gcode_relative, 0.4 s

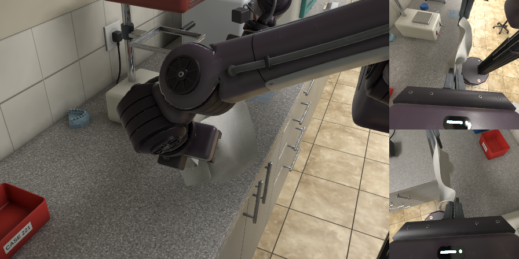R 359 210 259, 12 56 -82, 98 -21 0, 2. L 359 392 259, 7 -71 -70, -100 -9 0, 3. Camera 144 852 647, 35 -74 -57, -90 -43 2

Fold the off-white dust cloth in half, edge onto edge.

T1 G91 G1 X0.5 Y1.0 Z0.1 A0.0 B0.0 C0.0 S0.0
T2 G91 G1 X-0.2 Y1.3 Z0.3 A0.0 B0.0 C0.0 S0.0
